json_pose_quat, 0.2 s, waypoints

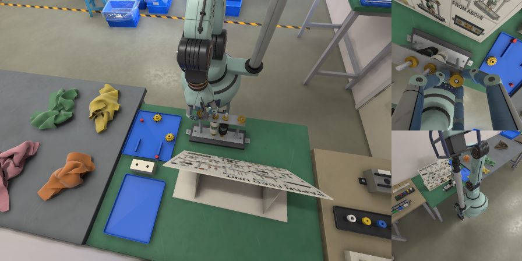R 258 6 931, 0 5 -100, -14 -99 -5, 29, tips 0 -24 147, 21 8 146, -16 16 145. Base. Camera 626 71 1484, -47 -11 -88, -18 98 -3
{"arm": {"position": [0.258, 0.006, 0.931], "rotation": [0.023, -0.997, 0.068, -0.001], "gripper": 0.029, "thumb": [0.000, -0.024, 0.147], "index": [0.021, 0.008, 0.146], "middle": [-0.016, 0.016, 0.145]}, "base": [0.000, 0.000, 0.000]}

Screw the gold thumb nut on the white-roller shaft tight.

{"arm": {"position": [0.258, 0.006, 0.932], "rotation": [0.023, -0.997, 0.069, -0.001], "gripper": 0.031, "index": [0.022, 0.010, 0.146], "middle": [-0.019, 0.014, 0.146]}}
